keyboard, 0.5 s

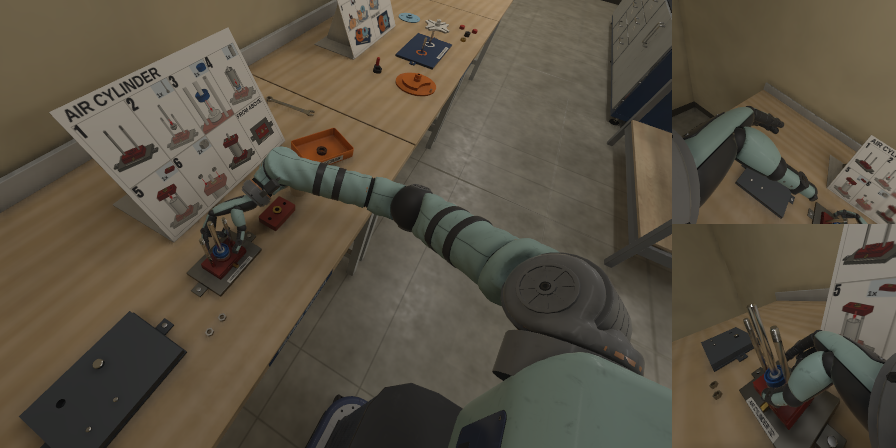R -180 543 320, -6 54 -84, -100 -1 6, 28, tips 13 11 104, 13 68 106, 5 37 62. L -264 243 1, -7 43 90, 94 -28 20, 81, tips 13 10 103, 18 -89 104, 3 -89 105. Base. Camera 596, 8 81 58, 100 -10 0

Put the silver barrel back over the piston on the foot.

R> d18 r43 w49 i1 e12 l1 z12 thumb 0 -8 0 index 0 8 0
